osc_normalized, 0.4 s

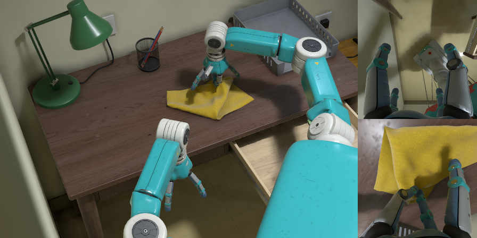R 485 -566 827, 5 -8 -100, 64 -76 10, 0, tips 0 -7 126, 81 0 120, 0 5 127, -79 0 120. L 415 -56 904, 0 0 -100, 0 -100 0, 126, tips 0 73 123, 73 0 123, 0 -73 123, -73 0 123. Camera -19 838 2197, 29 -63 -72, -93 -37 -6

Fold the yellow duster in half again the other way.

[0.047, 0.248, 0.292, 0.009, 0.040, 0.445, 1.00, 0.000, 0.000, 0.000, -0.014, 0.000, 0.006, 0.000, 0.000, 0.000, 0.014, 0.000, 0.002, 0.000, 0.000, 0.000, 0.000, 0.000, 0.000, -1.00, 0.000, 0.000, 0.000, 0.000, 0.000, 0.000, 0.000, 0.000, 0.000, 0.000, 0.000, 0.000]
